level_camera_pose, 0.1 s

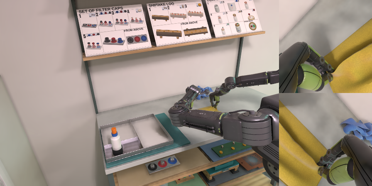R 487 661 1141, 2 100 -6, -49 6 87, 0, tips 15 36 124, 24 47 124, 7 48 126, -10 43 56, -22 42 51. L 285 660 1082, 0 100 -6, 21 -6 -98, 0, tips 15 -37 124, 25 -47 125, 6 -46 124, -10 -43 56, -22 -42 51. Base. Camera 699, -4 41 91, 100 9 0
R622665535502600494451506587000t500500500i500500500m500500500r500500500l500500500 L571665521500600494521494402000t500500500i500500500m500500500r500500500l500500500 B500500500

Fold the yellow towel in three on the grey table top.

R621667537502600493451507587000t504534483i494485492m497483489r499500500l501499501 L570666522501600493521493402000t505464482i493516492m498515491r499500500l501501500
